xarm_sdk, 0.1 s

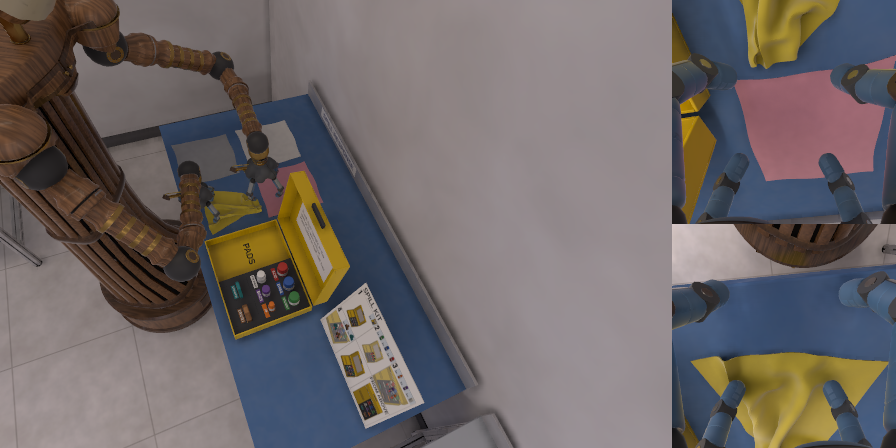R 315 44 852, -4 -1 -100, 38 92 -3, 136, tips 0 -78 179, 78 0 179, 0 77 179, -77 0 179. L 580 148 949, 4 1 -100, -89 46 -3, 119, tips 0 69 179, 69 0 178, 0 -70 178, -70 0 178. Base. Camera 793 -830 2392, 6 50 -86, 99 7 11
right.set_servo_cartesian([315.1, 43.6, 852.3, -178.5, -1.7, 157.3])
right.set_gripper_position(590)
right.move_thumb(0.0, -77.8, 179.2)
right.move_index(78.0, 0.0, 179.3)
right.move_middle(0.0, 77.4, 179.2)
right.move_ring(-77.4, 0.3, 179.3)
left.set_servo_cartesian([580.1, 147.7, 949.2, -178.0, 1.8, -117.5])
left.set_gripper_position(519)
left.move_thumb(0.0, 69.2, 178.8)
left.move_index(69.4, 0.0, 178.5)
left.move_middle(0.1, -69.6, 178.3)
left.move_ring(-69.6, -0.1, 178.4)
base.move(0.0, 0.0, 0.0)

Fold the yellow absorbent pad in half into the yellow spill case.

right.set_servo_cartesian([315.2, 43.2, 848.8, -178.5, -1.7, 157.3])
right.set_gripper_position(592)
right.move_thumb(0.0, -77.4, 179.2)
right.move_index(78.5, 0.0, 179.3)
right.move_middle(0.0, 77.8, 179.2)
right.move_ring(-77.8, 0.3, 179.3)
left.set_servo_cartesian([580.2, 147.8, 949.1, -178.0, 1.8, -117.5])
left.set_gripper_position(521)
left.move_thumb(0.0, 69.6, 178.8)
left.move_index(69.8, 0.0, 178.5)
left.move_middle(0.1, -70.0, 178.3)
left.move_ring(-70.0, -0.1, 178.4)
base.move(-0.1, 0.0, 0.0)
